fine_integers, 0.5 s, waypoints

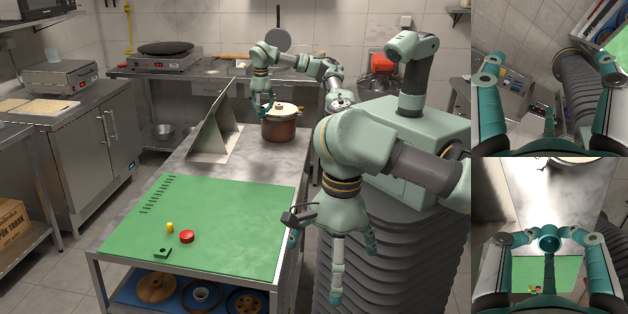R 34 -688 205, 0 1 -100, -24 97 1, 32, tips 0 -23 146, 20 12 145, -22 12 146. L 493 228 304, 0 0 -100, 35 -94 0, 142, tips 0 82 146, 71 -41 147, -71 -41 147. Base. Camera 883 589 779, -43 -77 -46, -86 50 -3
3406,-68768,20479,-3803,31140,121,3180,0,-2329,14559,2040,1197,14539,-2152,1225,14585,49274,22840,30358,-30879,-5570,-76,14210,0,8205,14615,7054,-4063,14654,-7094,-4107,14653,0,0,0

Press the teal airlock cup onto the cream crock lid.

-9032,-76502,22205,-3804,31196,26,1721,0,-859,13905,242,290,13637,-188,-19,13528,49268,22897,30334,-30886,-5570,-84,14210,0,8205,14613,7006,-4053,14681,-7012,-4063,14674,23,48,5
